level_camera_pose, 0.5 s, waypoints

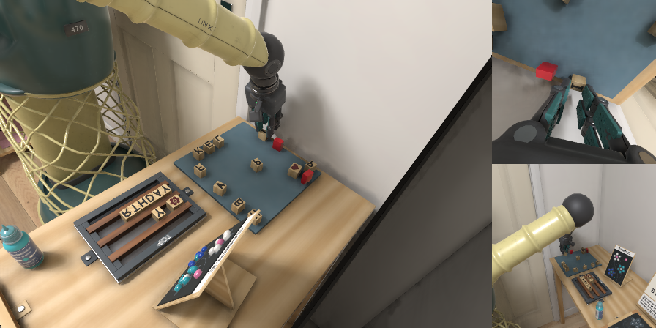R 107 487 629, 20 94 27, -81 0 59, 23. Camera 536, 7 71 70, 99 -10 0
R527622407520594527419500559023

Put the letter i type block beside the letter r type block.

R526612407520594527420500561015
